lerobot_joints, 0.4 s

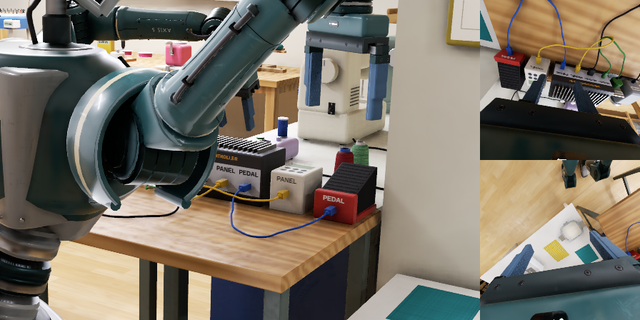R joints -7 132 38 113 -42 93 -138, 324 -262 333, 0 0 -100, 0 100 0, 110. L joints 116 48 -106 101 -93 86 -104, 523 260 203, 32 15 -93, -42 91 0, 55. Torso joints 380. Base. Camera -414 -1045 501, 57 79 -23, 81 -58 3
{"right_j1.pos": -7.1, "right_j2.pos": 131.8, "right_j3.pos": 37.5, "right_j4.pos": 113.3, "right_j5.pos": -41.6, "right_j6.pos": 93.5, "right_j7.pos": -138.0, "right_grip.pos": 100, "left_j1.pos": 116.2, "left_j2.pos": 48.3, "left_j3.pos": -106.0, "left_j4.pos": 101.0, "left_j5.pos": -92.7, "left_j6.pos": 85.5, "left_j7.pos": -104.4, "left_grip.pos": 50, "t1.pos": 380.0, "forward.pos": 0.0, "left.pos": 0.0, "turn_left.pos": 0.0}

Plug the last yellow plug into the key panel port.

{"done": true}
